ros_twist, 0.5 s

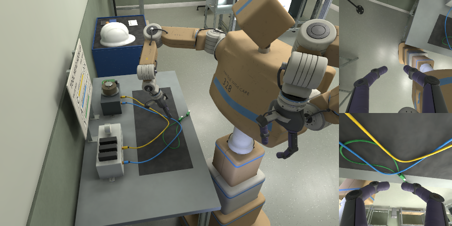R 245 -314 94, -41 9 -91, -21 -98 0, 22, tips 0 -20 130, 0 19 130. L 256 319 473, 0 0 -100, 0 -100 0, 36, tips 0 26 146, 0 -26 147. Base. Camera 696 582 975, -34 -67 -66, -89 46 -1

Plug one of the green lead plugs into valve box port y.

right_twist: {linear: {x: -0.174, y: -0.045, z: -0.065}, angular: {x: 0.01, y: -0.01, z: 1.11}}
right_gripper: {position: 0.023}
right_thumb: {thumb_x: 0.000, thumb_y: 0.000, thumb_z: 0.000}
right_index: {index_x: 0.000, index_y: 0.000, index_z: 0.000}
left_twist: {linear: {x: 0.000, y: 0.000, z: 0.000}, angular: {x: 0.00, y: 0.00, z: 0.00}}
left_gripper: {position: 0.036}
left_thumb: {thumb_x: 0.000, thumb_y: 0.000, thumb_z: 0.000}
left_index: {index_x: 0.000, index_y: 0.000, index_z: 0.000}
cmd_vel: {linear: {x: 0.000, y: 0.000}, angular: {z: 0.000}}
